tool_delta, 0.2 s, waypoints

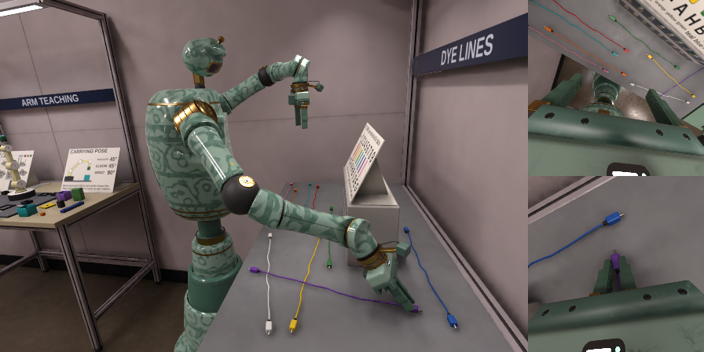R 309 506 560, 56 79 -27, -45 1 -89, 13. L 139 124 1120, 0 100 0, 8 0 -100, 110. Base. Camera 528, -2 28 96, 100 8 0

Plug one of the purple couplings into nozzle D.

R505499480500499499487 L500500500 B500499500
